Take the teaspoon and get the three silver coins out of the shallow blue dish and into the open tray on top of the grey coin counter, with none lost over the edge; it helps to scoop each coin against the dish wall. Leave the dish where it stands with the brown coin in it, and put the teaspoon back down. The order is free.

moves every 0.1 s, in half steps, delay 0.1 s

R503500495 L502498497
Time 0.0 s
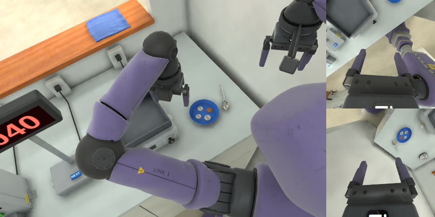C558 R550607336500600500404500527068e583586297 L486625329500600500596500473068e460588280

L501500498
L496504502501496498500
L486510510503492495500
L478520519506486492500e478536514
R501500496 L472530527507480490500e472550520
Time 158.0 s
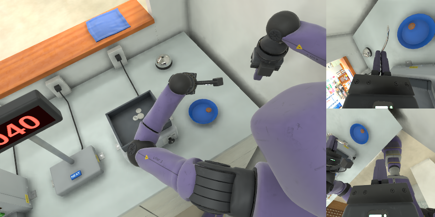C558 R547637352493599507597508478000e587600306 L505668375525577559479564426002e463650304

L576570520517562518500
L576572520517560518500
L576572520518560517500
L574572519516560516500
L562568512513552516500
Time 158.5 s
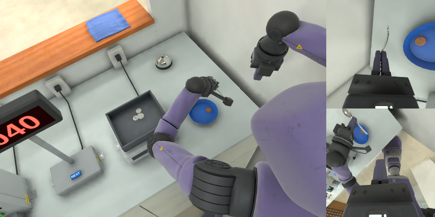C558 R547637352493599507597508478000e587600306 L525688382544575549433564462002e475658311

L534558503508528510500
L509546497
L502532494
L502520494
L502512497
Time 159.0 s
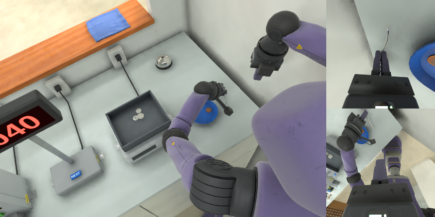C558 R547637352493599507597508478000e587600306 L533703385549576542422560483002e485662314

L502506497500500500515
L501502496500500500514
L501500496
hold
hold
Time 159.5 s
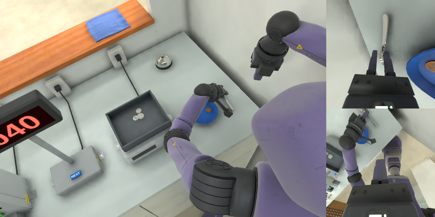C558 R547637352493599507597508478000e587600306 L533705385549576542422560483016e485662314

hold
R503498495500500500540 L499492494500500500504
R503498495500500500540 L496484492500500500512
R501500496500500500540 L492478490
R501500496500500500540 L492470487502500501517
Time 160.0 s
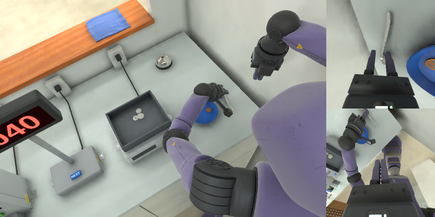C558 R547637352493600507597508478009e587600306 L533703384549576542422560483028e484662314

R502500494500500500540 L492452487
R502498494502500501530 L491434489500500500526
L490426486
R503500495 L486426481e480480501
R503500495 L481430475
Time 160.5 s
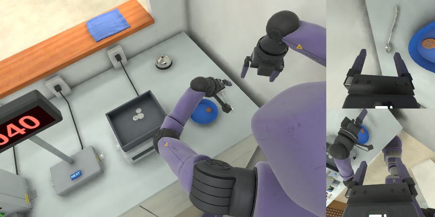C558 R546637352493599508597509478068e587600306 L530689382549576542422560483068e477657313

L476434467
L473440458
L472446455
L476456460
L484468470
